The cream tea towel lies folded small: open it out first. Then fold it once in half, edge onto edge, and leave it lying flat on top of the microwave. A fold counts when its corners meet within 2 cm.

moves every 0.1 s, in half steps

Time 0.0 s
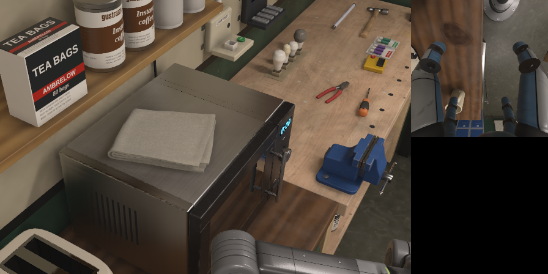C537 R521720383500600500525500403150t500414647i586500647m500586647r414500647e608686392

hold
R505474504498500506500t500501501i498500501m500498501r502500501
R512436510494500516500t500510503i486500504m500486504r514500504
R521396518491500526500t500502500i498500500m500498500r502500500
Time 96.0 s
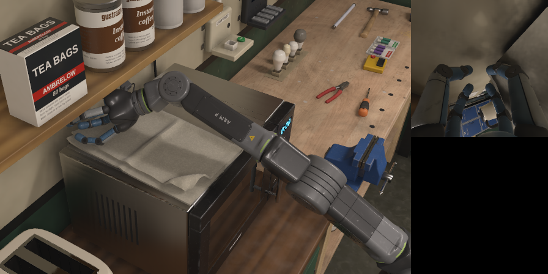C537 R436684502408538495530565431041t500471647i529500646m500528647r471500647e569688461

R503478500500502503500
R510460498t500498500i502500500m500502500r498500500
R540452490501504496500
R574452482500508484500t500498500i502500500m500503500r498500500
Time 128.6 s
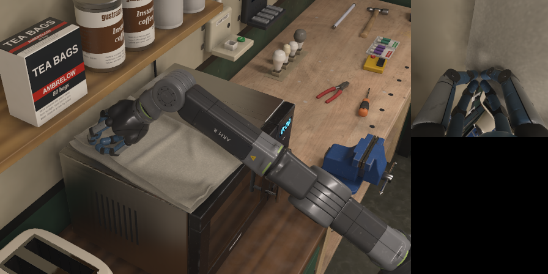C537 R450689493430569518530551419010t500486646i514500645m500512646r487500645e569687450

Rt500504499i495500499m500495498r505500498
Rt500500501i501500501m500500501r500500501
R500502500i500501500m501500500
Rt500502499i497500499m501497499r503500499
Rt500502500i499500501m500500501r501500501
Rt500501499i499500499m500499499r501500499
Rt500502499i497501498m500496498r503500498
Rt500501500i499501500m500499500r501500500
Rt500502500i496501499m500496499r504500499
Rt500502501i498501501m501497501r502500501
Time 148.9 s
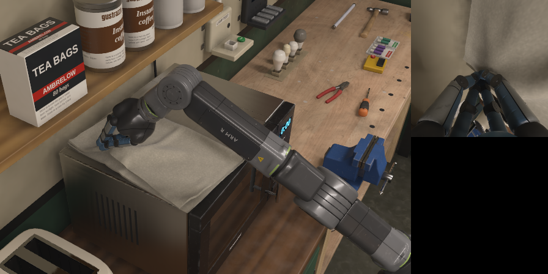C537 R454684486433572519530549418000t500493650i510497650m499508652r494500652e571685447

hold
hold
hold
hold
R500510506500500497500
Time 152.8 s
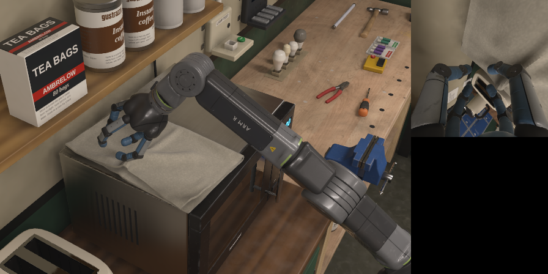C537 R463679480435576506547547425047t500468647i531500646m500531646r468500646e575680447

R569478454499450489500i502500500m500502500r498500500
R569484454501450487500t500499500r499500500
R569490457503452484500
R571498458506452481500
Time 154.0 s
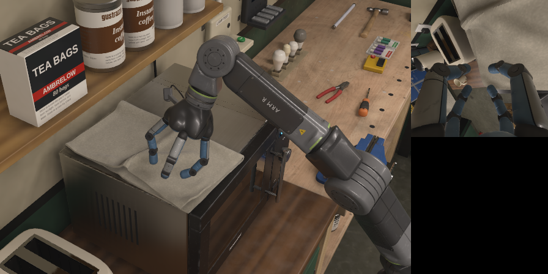C537 R492678461465591477592530477051t500467647i533500646m500533646r466500647e585673446

hold
hold
hold
R526512491500484500500
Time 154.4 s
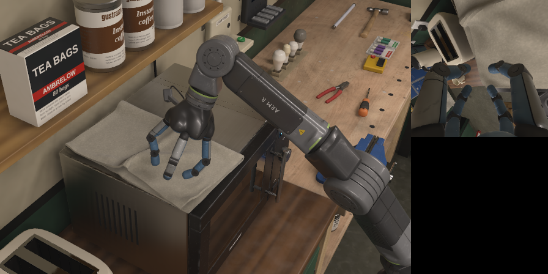C537 R493678461466591477593529478051t500467647i533500646m500533646r466500647e584673447

R553526482500472500500
R569536478500462500500
R565544480500464500500
R546546487e568468492
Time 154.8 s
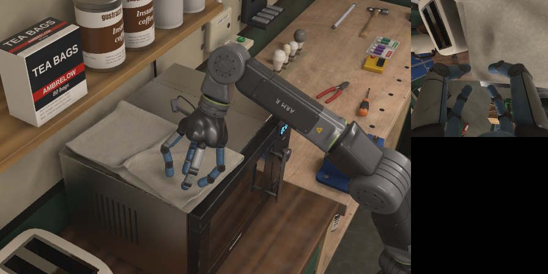C537 R502683458470591471595530494051t500467647i533500646m500533646r466500647e594667442

R528546492t500501500i499500500m500499500r502500500
R513536498t500504499i496500499m500496499r505500499
R505524504t500502500i499500500m500499500r502500500
R500514506t500501500i499500500m500499500r502500500
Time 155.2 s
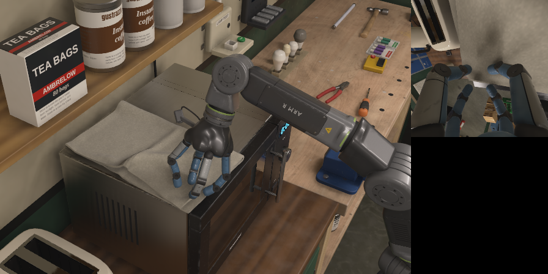C537 R504688457471591470595530498046t500469646i531500646m500531646r469500646e601664442

R499506507t500502499i497500499m500496499r504500499
R499504507t500504500i497500500m500497500r504500500
R499502507i497500501m500497501r504500501
R499502507t500503501i498500501m500498501r503500501
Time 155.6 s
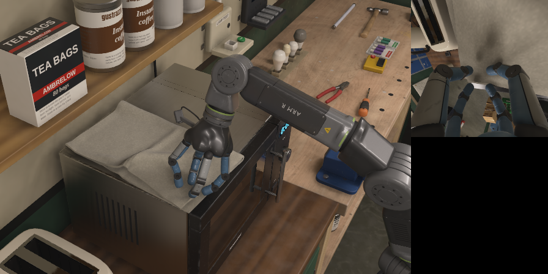C537 R504689458471591470596530498040t500473646i528500646m500529646r473500647e600664442

R499502507t500504501i497500501m500496501r505500501
R499502507t500504500i496500501m500495500r504500500
R499504507t500505500i496500501m500495500r505500500
R501504508i495500500m500495500
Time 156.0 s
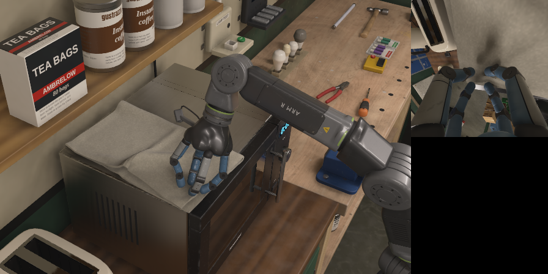C537 R504689459471591471596530498031t500477647i524500647m500524647r477500647e600665442

R501504508t500504499i495500498m500495498r506500498
R501502508t500502500i497500500m500498500r503500500
R499502507t500502499i498500499m500498499r503500499
R499502507t500503499i496500499m500496499r504500499
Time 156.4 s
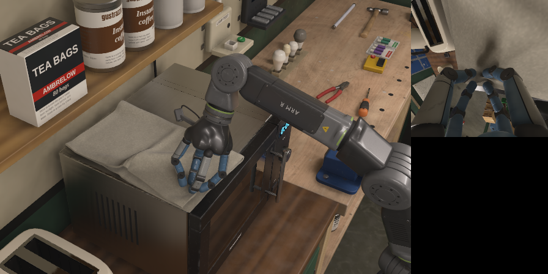C537 R504690461471591471596529498023t500481646i519500646m500520646r482500646e600665443

R499502507t500504500i497500500m500496500r504500500
R499502507i497500501r504500501
Rt500503501i498500501m500497501
Ri497500501m501496501
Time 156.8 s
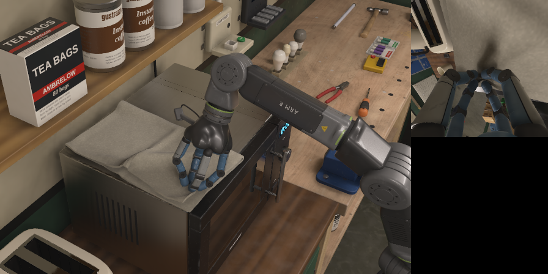C537 R504690461471591470596529498015t500485647i515500646m499516646r486500647e599665443

R499502502t500503498i496500498m501496498r505500497
Rt500502500i498500500m501498500r503500500
Rt500501500i498501499m500498499r502500499
Rt500502499i496501498m501495498r503500498
Rt500501500i499501500m501499500r500500501
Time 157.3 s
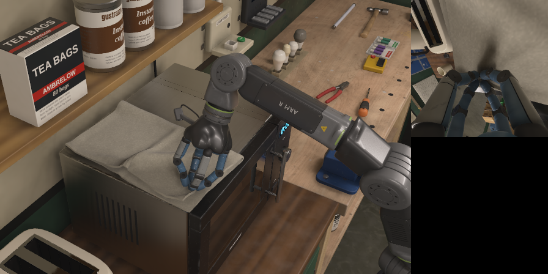C537 R504690462471591470596529498010t500488646i513499646m499513646r490500645e599665443

Rt500501500i498501499m501498499r501500500
Rt500502500i496501499m501496499r503500499
Rt500502499i496501498m501496498r504500498
Rt500499500i501501500m501500500r499500500
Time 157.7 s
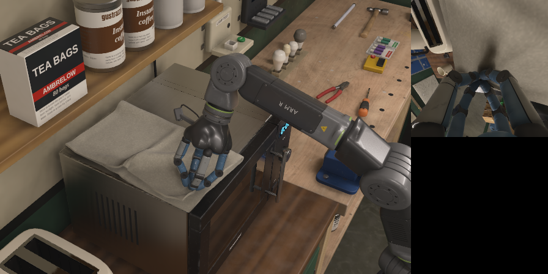C537 R504690462471591471596529498008t500489646i513499646m499513646r491500646e599665443

Rt500502499i497501498m501496498r503500498
Rt500500501i499501501m501499501r500500501
R502500501t500503501i497501501m501496501r502500501
Rt500503501
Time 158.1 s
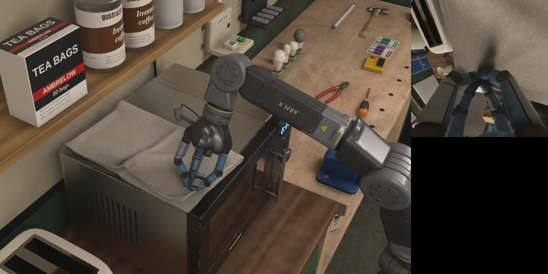C537 R504690462471591470596529498007t500489647i513499647m499513647r491500646e599665443

Rt500505500i494501500m501494499r505500500
Rt500506499i493502499m501492499r505500500
Rt500507499i492502499r506499499
Rt500508499i491502498r509499501
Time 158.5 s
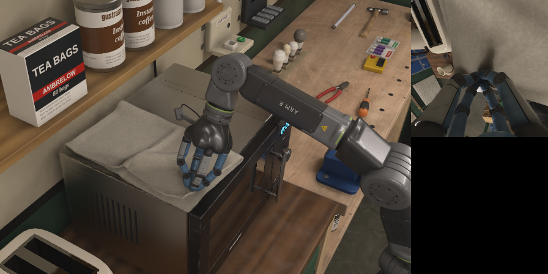C537 R504690462471591471596530498003t500492648i511498649m498511649r492501648e599665443

Rt500508498i489502500m502496497
Rt500506497i488502499m502491496r510499498
Rt500510495i487501493m502486494r514499494
hold
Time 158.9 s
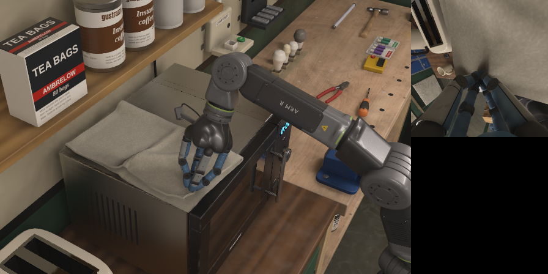C537 R504689462471591471595530498002t500492650i509498652m499510649r493501652e599665443

hold
hold
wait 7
R499490502491498508500t500512494i486501492m501486493r515499492
R499478502485498514500t500516491i480501488m501480489r521499488
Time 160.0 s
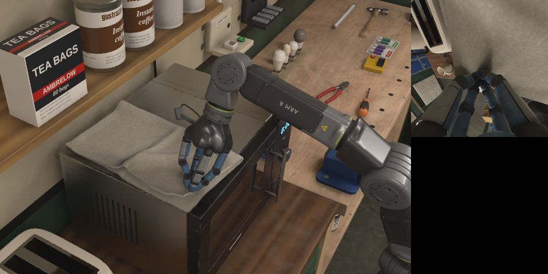C537 R504690462471591470595530498001t500492650i510499650m499509649r493501652e599665443

R500476503484500515500t500520488i474501483m501474484r528499483
Ri474501483
hold
hold
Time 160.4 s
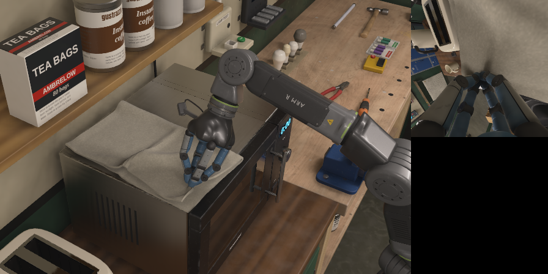C537 R504687462465587464593536496000t500494649i509500649m501507648r493501651e602664444

hold
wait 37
R508500494
R516500488
R522500484
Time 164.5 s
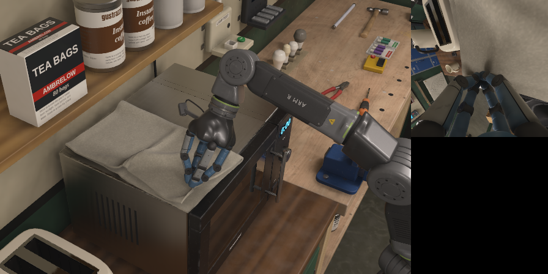C537 R504686462465586464593536496000t500494649i509500649m501507648r493501651e603663444

R523504486
R520508486
R519510487
R514508491
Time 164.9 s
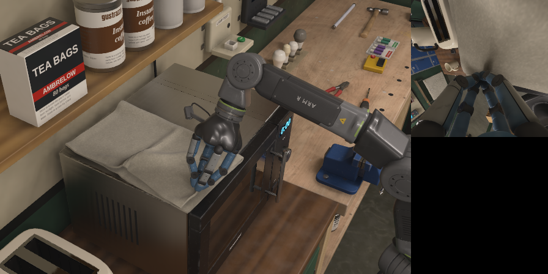C537 R507687459465586464593536496000t500494649i509500649m501507648r493501651e609661445

hold
hold
hold
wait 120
R508500494
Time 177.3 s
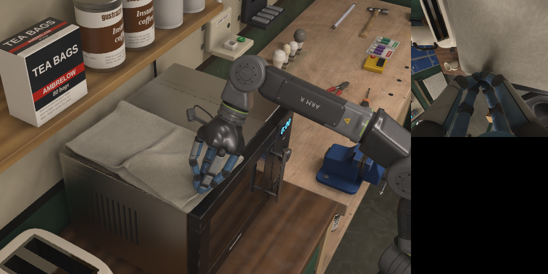C537 R509688458465586464593536496000t500494649i509500649m501507648r493501651e611661445

R515498489
R522498487
R523498486
R519500490
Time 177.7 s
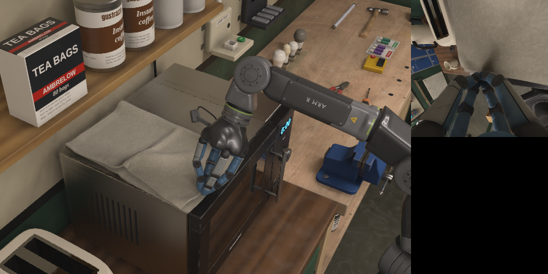C537 R511688457465586464593536496000t500494649i509500649m501507648r493501651e614660447

hold
hold
hold
hold
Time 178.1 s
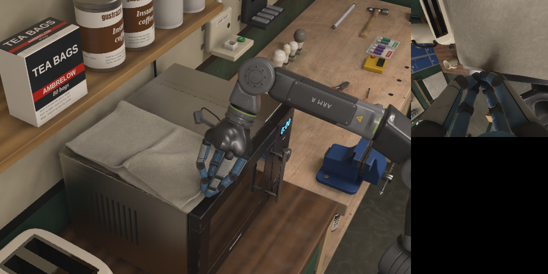C537 R513688456465586464593536496000t500494649i509500649m501507648r493501651e617659448

Rt500502498i495500497m499497498r503499495
Rt500501498i496501498r502499496
Rm500497498r502500496
Rt500504497i493501496m500495497r505500496
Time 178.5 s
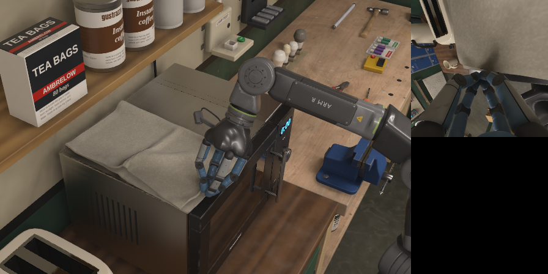C537 R513688456465586464593536496000t500493648i510500649m501509648r491502649e617659448

Rt500505497i492501495m500493496r508500495
Rt500506497i491501495m500492496r509499495
Ri490501495m500491495r509499495
R487490502t500504497i491501495m499493496r508499495
R467474508t500499498i497501497m499499497r502499497
R436466513501500498500t500496499i501501498m499502498r498499498
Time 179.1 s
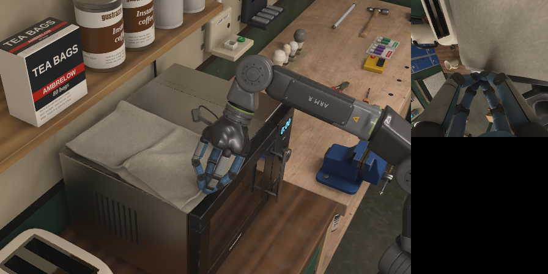C537 R510686457465586464593536495002t500492646i510500648m501509647r490501648e615660447

R406470519504500495500t500490500i508501499m499509499r491499499
R392486523t500495500i504501499m500505500r496500499
R390506529504498495500t500492500i508500500m500508501r492500500
R406522532t500496500i505500500r495500500
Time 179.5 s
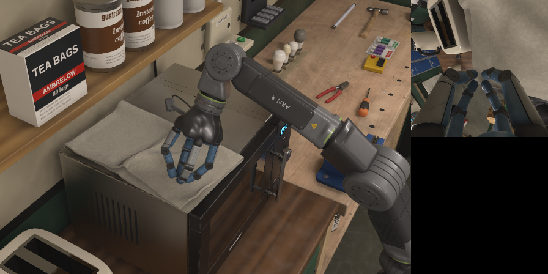C537 R496683460467588466594534496018t500483646i517501647m501517647r483501647e592668445

R427532529t500492500i508500500m500508500r492500500
R452534522
R473530513
R488522505t500499500i501499500r499499500
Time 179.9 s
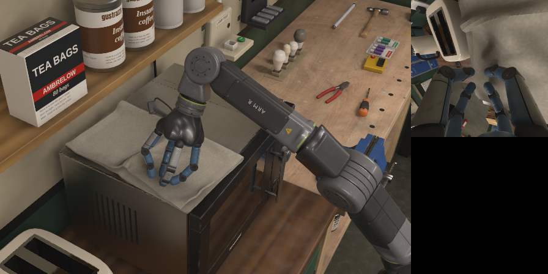C537 R488688463467588466594534497030t500476646i523501647m501523646r477501647e582675450

hold
R503506497t500501500
R512502492
R520500489
